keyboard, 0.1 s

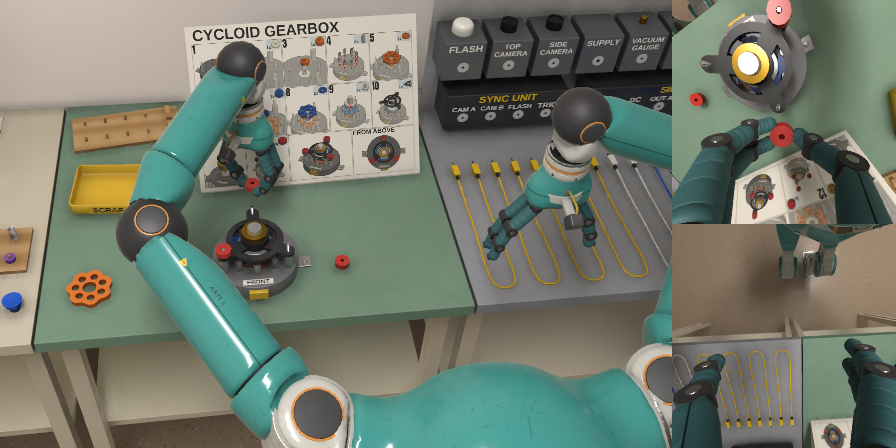R 332 875 815, 0 100 0, -99 0 -13, 126, tips 0 -75 146, 12 74 147, -12 74 147. L -108 959 1016, 3 100 -1, -92 3 40, 16, tips 0 17 145, 12 -16 147, -12 -16 146. Base. Camera 1081, 3 72 69, 100 -4 0

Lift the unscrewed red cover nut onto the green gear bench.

L> f1 w6 e12 x15
